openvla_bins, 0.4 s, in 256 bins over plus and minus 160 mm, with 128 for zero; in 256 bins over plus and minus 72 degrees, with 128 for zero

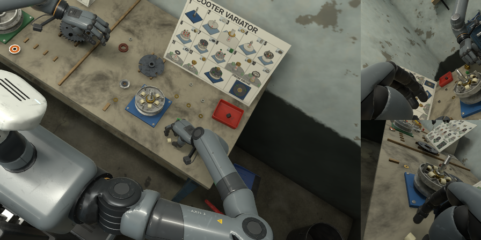R -32 67 1134, -40 34 85, -47 -87 13, 14, tips 17 25 124, 25 68 125, 6 44 75, -13 41 66. L -289 -278 1072, 37 48 80, -89 -5 44, 31, tips 17 -23 123, 26 -70 124, 6 -71 125, -15 -71 121. Base. Camera 1106, 17 -38 -91

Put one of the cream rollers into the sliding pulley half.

127 128 127 142 129 107 37 128 128 128 128 128 128 128 128 128 128 128 128 128 128 128 128 128 128 82 128 128 128 128 128 128 128 128 128 128 128 128 128 128 128
